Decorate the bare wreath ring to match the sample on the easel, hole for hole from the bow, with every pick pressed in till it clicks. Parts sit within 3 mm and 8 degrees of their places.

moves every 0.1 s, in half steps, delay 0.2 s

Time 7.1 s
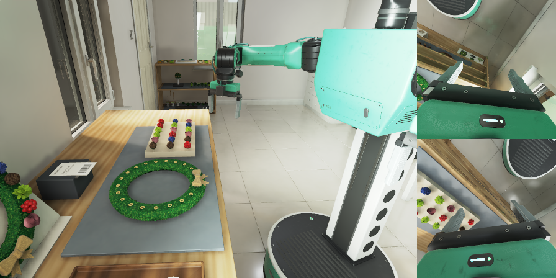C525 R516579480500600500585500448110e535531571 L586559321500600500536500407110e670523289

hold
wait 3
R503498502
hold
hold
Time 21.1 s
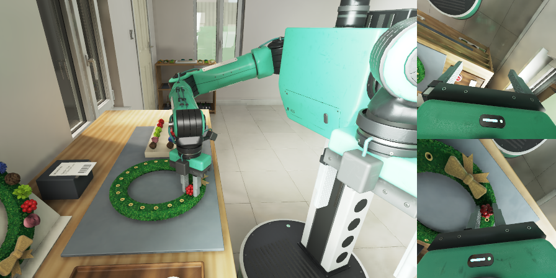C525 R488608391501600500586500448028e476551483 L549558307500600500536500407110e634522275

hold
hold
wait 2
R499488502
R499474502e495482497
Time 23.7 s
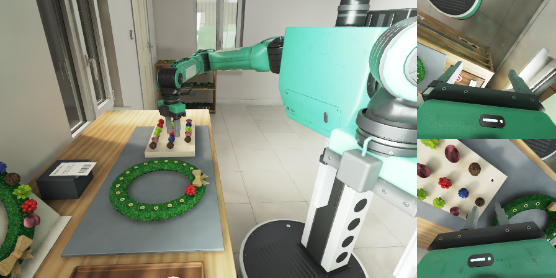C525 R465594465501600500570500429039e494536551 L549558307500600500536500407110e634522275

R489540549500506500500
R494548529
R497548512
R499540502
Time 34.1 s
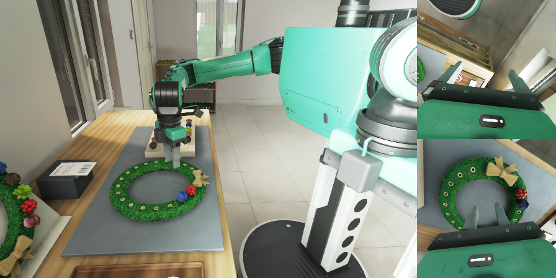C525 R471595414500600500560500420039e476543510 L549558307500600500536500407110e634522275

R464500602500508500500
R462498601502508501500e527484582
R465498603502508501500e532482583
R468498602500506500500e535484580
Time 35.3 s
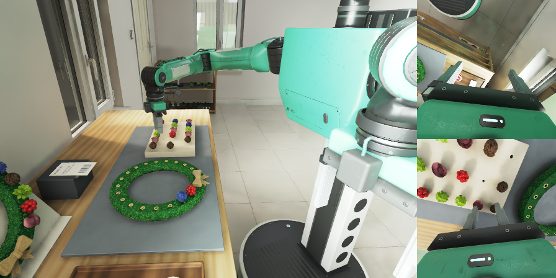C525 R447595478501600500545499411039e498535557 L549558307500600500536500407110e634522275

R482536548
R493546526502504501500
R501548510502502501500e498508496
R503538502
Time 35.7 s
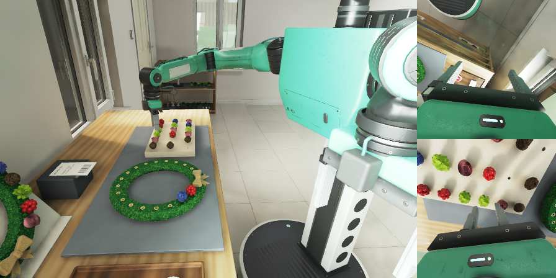C525 R442601490501600500542499409039e502536561 L549558307500600500536500407110e634522275

R504528498
R504520498
R503510499
R502502501
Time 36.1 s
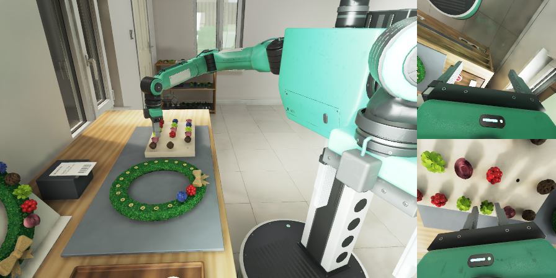C525 R442608491501600500542500409039e502537561 L549558307500600500536500407110e634523275

hold
hold
R502498501500500500461
hold
hold
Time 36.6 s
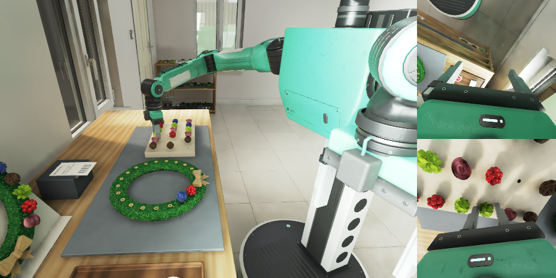C525 R442610491500600500542500409038e502538560 L549558307500600500536500407110e634523275

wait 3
R502490501
R502482501
R502470501
R503460499
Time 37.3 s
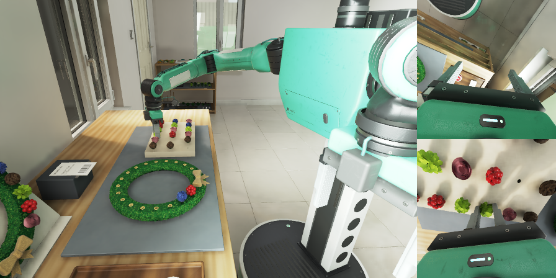C525 R442609491501600500542500409028e502537561 L549558307500600500536500407110e634523275

R501450498
R501444491
R508448467
R517458442
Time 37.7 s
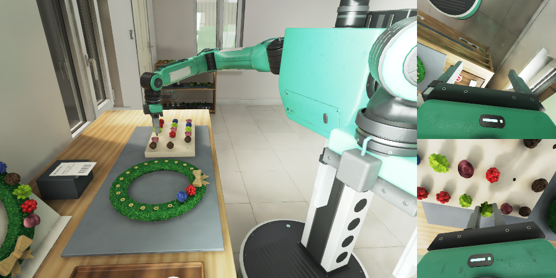C525 R442602491500600500541500409028e502535561 L549558307500600500536500407110e634523275

R525474421e465500462
R529488410e459504452
R529496403e456510442
R528500400
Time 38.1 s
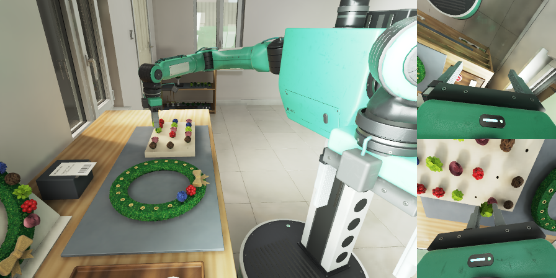C525 R445593480500600500541500409028e498535557 L549558307500600500536500407110e634523275

R529500398
R532500398
R534498399
R533498400e462510420
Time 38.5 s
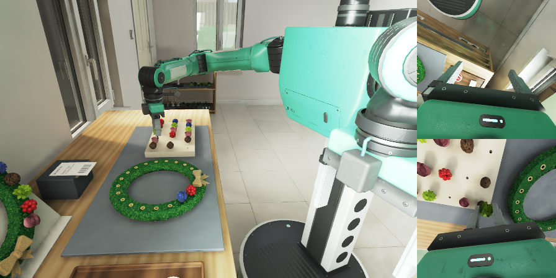C525 R451593459501600501542500409028e489537544 L549558307500600500536500407110e634522275

R531496399e462506416
R532496398e465508411
R532496398e472510408
R531494399e476506405
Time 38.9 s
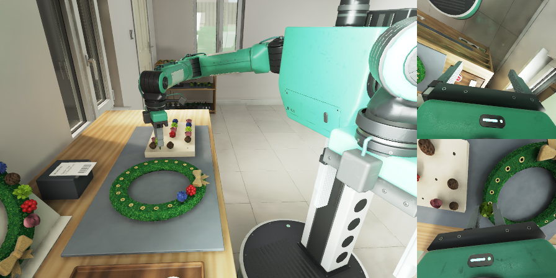C525 R457593437501600501541500409028e480540527 L549558307500600500536500407110e634522275

R530496401
R529498403
R528498405
R529500407
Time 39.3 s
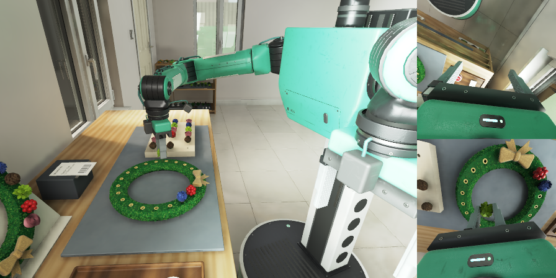C525 R464592413501600501541500409028e474542503 L549558307500600500536500407110e634522275

R528500412
R526498415e502498412
R523500425e506496421
R521504435e508500432
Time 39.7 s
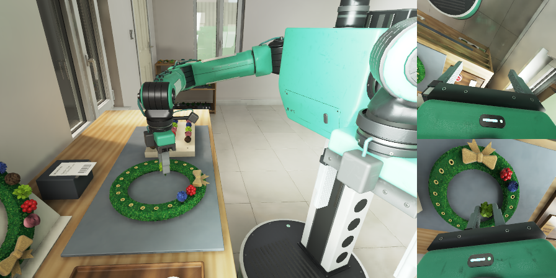C525 R469593395501600501542500409028e474543488 L549558307500600500536500407110e634522275

R517514449
R514524462
R509526477
R505526491
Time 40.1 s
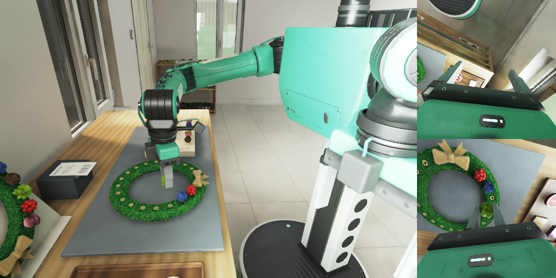C525 R473594381501600501541501409028e475543474 L549559307500600500536500407110e634522275

R500516500
hold
R501498503
hold
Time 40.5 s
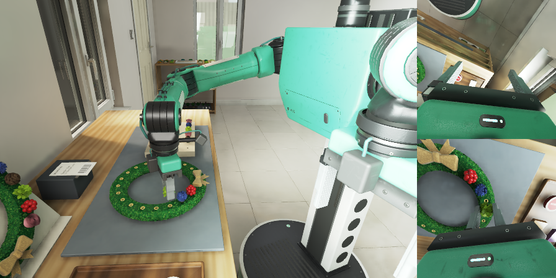C525 R474599377501600501542500409028e476546471 L549558307500600500536500407110e634522275

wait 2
R501500503
R502504504
R502510504
R502510504
R501510503
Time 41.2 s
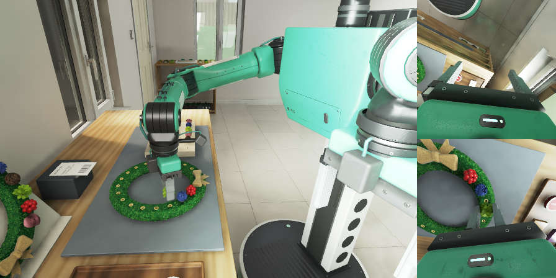C525 R474600378501600500542500409028e476546471 L549558307500600500536500407110e634522275

R501510503
R501510503
R501508503
R501508503
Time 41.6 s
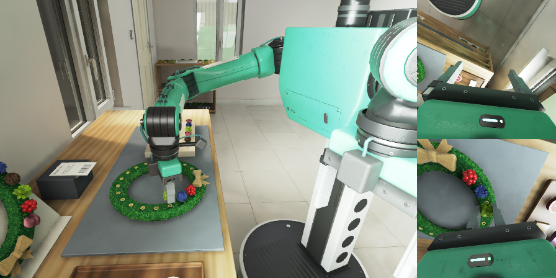C525 R474603378501600501542500409028e477548471 L549558307500600500536500407110e634522275

R501510503
R501510503
R502510501
R502510501
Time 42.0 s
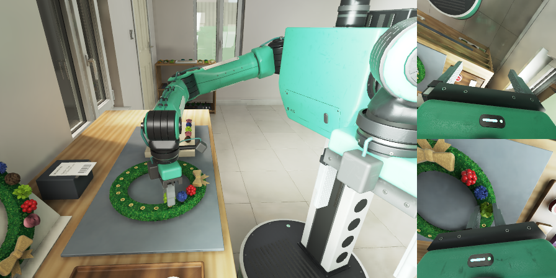C525 R474605378501600501541500409028e477549471 L549558307500600500536500407110e634522275

R502510501
R501508503
R501506503
R501504503
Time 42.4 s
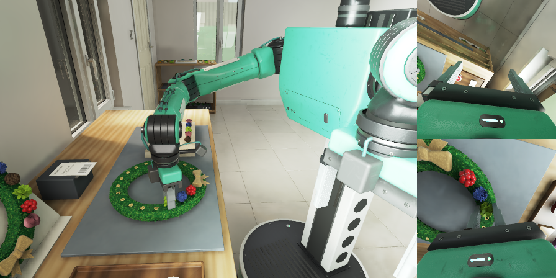C525 R474608378501600500542500409028e478550471 L549558307500600500536500407110e634522275

R501504503
R501506503
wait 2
R501500503
R499496502
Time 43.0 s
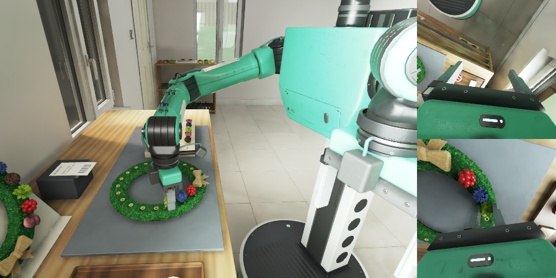C525 R474608378501600500542500409028e478550471 L549558307500600500536500407110e634522275

R499494502
hold
hold
hold
hold
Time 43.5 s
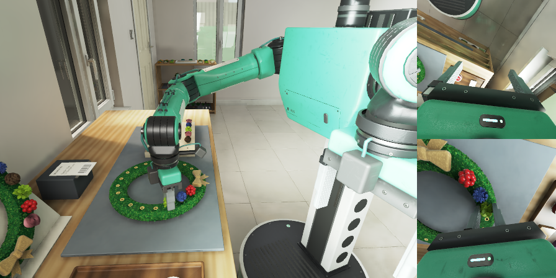C525 R474608378501600500541500409028e478550471 L549559307500600500536500407110e634522275

hold
hold
R501496503500500500515
R501496503500500500511
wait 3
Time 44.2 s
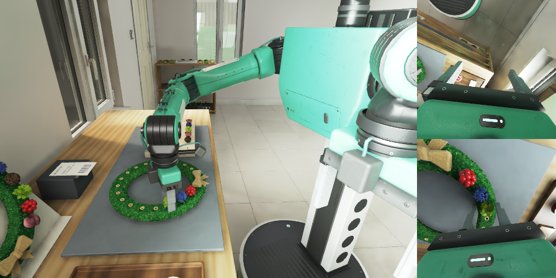C525 R474608378501600500541500409039e478550471 L549558307500600500536500407110e634522275

hold
R502488504
R502476504
R501462503e493476496
R500456504
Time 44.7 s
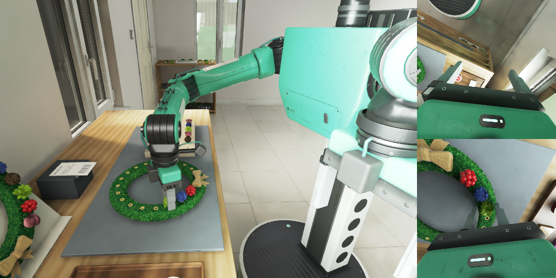C525 R474606378501600500541500409039e477549471 L549558307500600500536500407110e634522275

R498454522500504500500
R496458545500506500500
R492470570500506500500
R489484587500508500500
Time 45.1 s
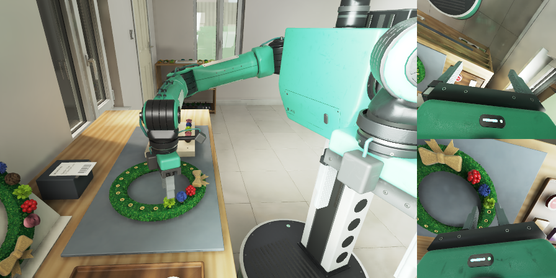C525 R474598381501600500540500408039e476545473 L549559307500600500536500407110e634522275

R489494599500510500500
R489498603500510500500e500496596
R488500605501510498500e503494598
R488498605501508498500
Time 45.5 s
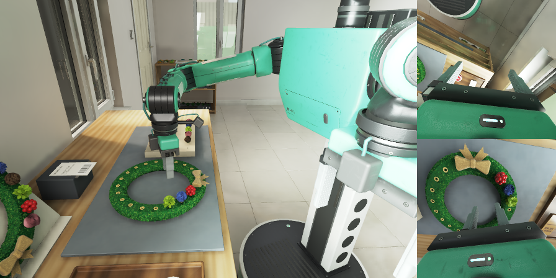C525 R471595399500600500534500406039e474545489 L549558307500600500536500407110e634522275

R485498606501508498500
R483496609500510500500
R481498608500510500500
R482498606502510501500
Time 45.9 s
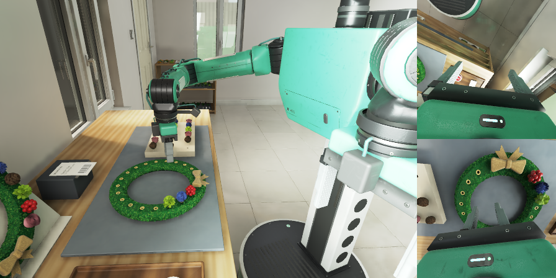C525 R467595423501600500527500404039e477543516 L549558307500600500536500407110e634522275

R483498604502510501500e533484588
R485498601500510500500e537480586
R487500598501508498500
R489506594501508498500
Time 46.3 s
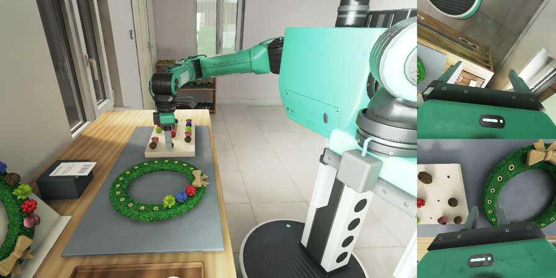C525 R464594443500600500521500402039e482542531 L549558307500600500536500407110e634522275

R491514584500508500500
R492526568500508500500
R496540542
R499548521500504500500
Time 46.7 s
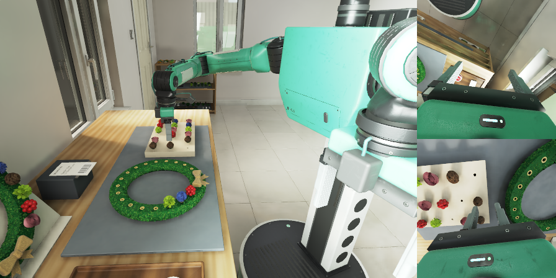C525 R462597461501600500515500401039e491539548 L549558307500600500536500407110e634522275

R500546507
R502536504
R503526502
R503518502
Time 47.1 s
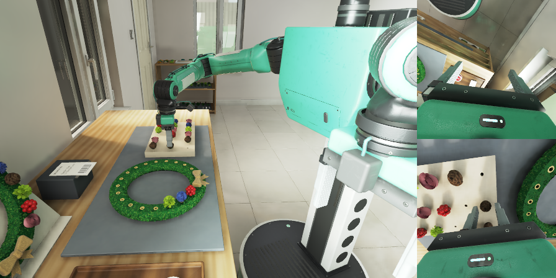C525 R461606465501600500513500401039e495541551 L549558307500600500536500407110e634522275

R502508501
hold
hold
hold
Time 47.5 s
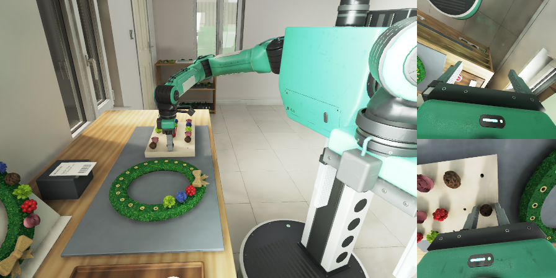C525 R461610465501600500513500401039e495543551 L549558307500600500536500407110e634522275

R502498501500500500461
hold
hold
hold
hold
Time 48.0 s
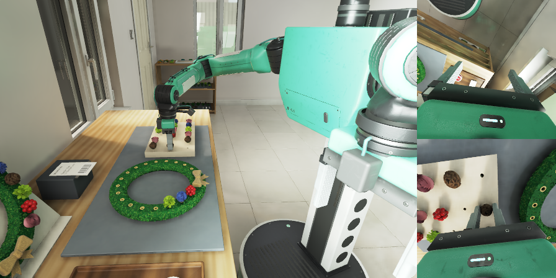C525 R461610465501600500513500401028e495543551 L549558307500600500536500407110e634522275

hold
R502492501
R502482501
R502468501
R502458501
R500448496e490478496
R500442484
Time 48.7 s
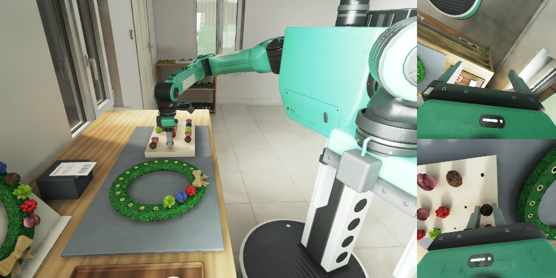C525 R461606465501600500513500401028e495542552 L549558307500600500536500407110e634522275

R503448457
R504460432
R504478409
R504490397
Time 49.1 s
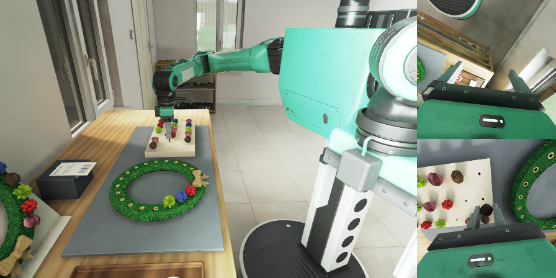C525 R461595461501600500513500401028e492538549 L549558307500600500536500407110e634523275

R507496392
R508496395e459508402
R509498393e463504395
R507498389
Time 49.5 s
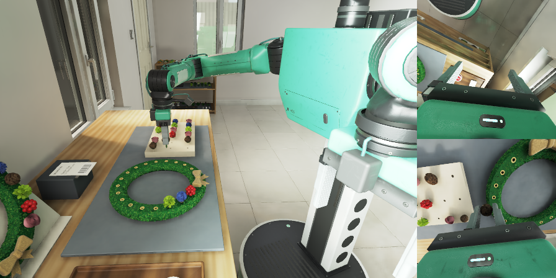C525 R462593440501600500513500401028e482541531 L549558307500600500536500407110e634523275

R506500387
R505498388
R507498389
R508500395e493498393
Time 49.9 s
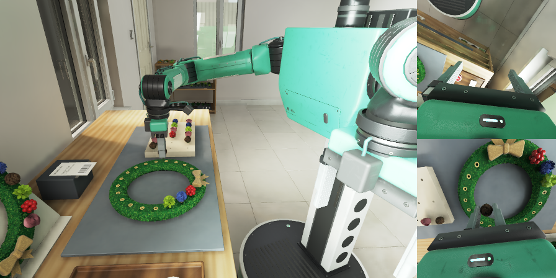C525 R463592417501600500513500401028e475542509 L549558307500600500536500407110e634522275

R507500401
R504498409
R504502420
R505506430
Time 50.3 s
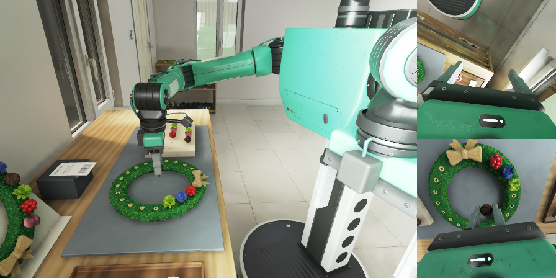C525 R464593394501600501513500401028e474542486 L549559307500600500536500407110e634523275

R503514445
R502524462
R503528480
R501524494
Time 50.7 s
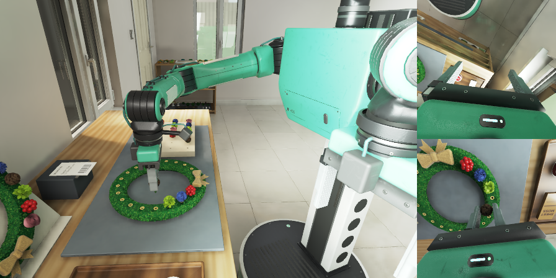C525 R465595377501600500513500401028e476544469 L549558307500600500536500407110e634523275

R500512500
hold
hold
hold
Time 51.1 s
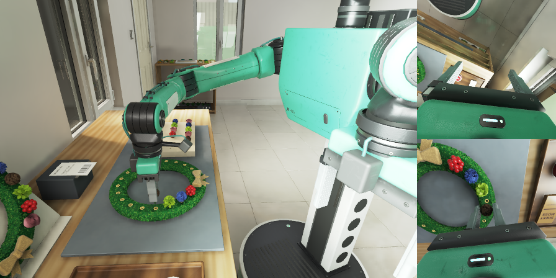C525 R465599375501600500513500401028e477546468 L549558307500600500536500407110e634523275

hold
R502500504
R502504501
R503508499
R503510499
R502510501
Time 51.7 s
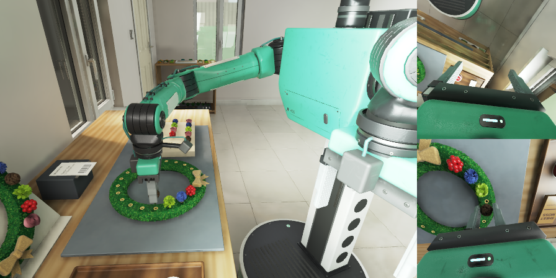C525 R465600375501600500513500401028e477546468 L549558307500600500536500407110e634523275

R501508503
R502508504
R501508503e500498496
R501508503
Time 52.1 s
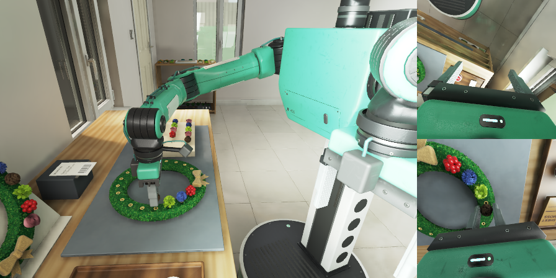C525 R465603375501600500513500401028e477548467 L549558307500600500536500407110e634523275

R502508501
R503510502
R502510501
R502510501
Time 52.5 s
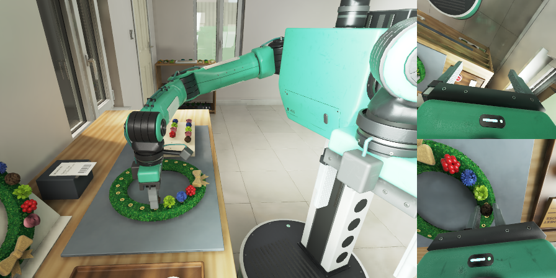C525 R465605375501600500513500401028e477547467 L549558307500600500536500407110e634522275

R502508501
R502506501
R502506501
R502506501
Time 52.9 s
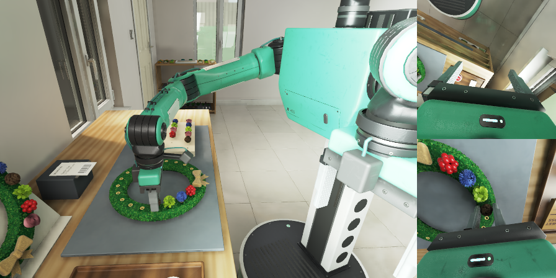C525 R465607375501600500513500401028e478548467 L549558307500600500536500407110e634523275

R502504501
R502504501
hold
hold
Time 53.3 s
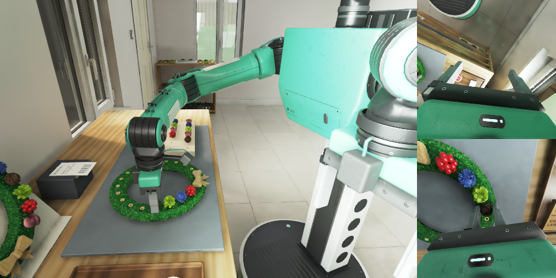C525 R465608375501600500513500401028e478549467 L549558307500600500536500407110e634523275

R502498501
R502494501
hold
hold
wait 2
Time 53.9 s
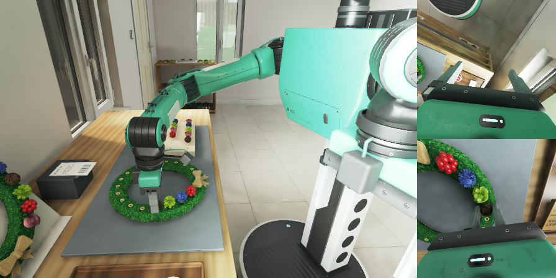C525 R465608375501600499513499401028e478549467 L549558307500600500536500407110e634523275

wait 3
R502496504502500501514
R502496504502500501511
hold
R501498503
hold
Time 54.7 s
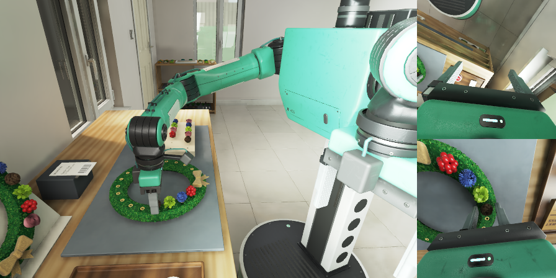C525 R465607375500600500513500401040e478549468 L549558307500600500536500407110e634522275

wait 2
R501488503
R502474501
R501460503
R498452508
